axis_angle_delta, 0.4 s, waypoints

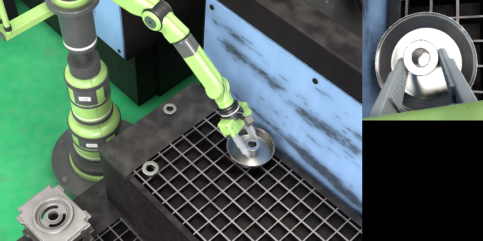R 652 156 39, 56 13 -82, 23 -97 0, 47. Camera 1279 -724 1575, -44 41 -80, 67 74 1

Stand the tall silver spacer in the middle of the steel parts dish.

position: 0.0 0.0 -0.1; rotation: -0.49 0.87 0.09 0.1; gripper: 7.2
